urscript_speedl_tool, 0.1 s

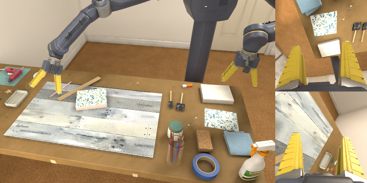R -492 716 854, -29 72 -63, -74 -59 -32, 110. L 475 639 813, 0 100 0, -96 0 28, 110. Camera 1607, -1 65 76, 100 1 0

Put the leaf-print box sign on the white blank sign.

speedl(in_tool([0.046, -0.141, 0.039, 0.58, -0.15, -0.90]), a=5) # right
rq_move(0) # right
speedl(in_tool([0.000, 0.000, 0.000, 0.00, 0.00, 0.00]), a=5) # left
rq_move(0) # left
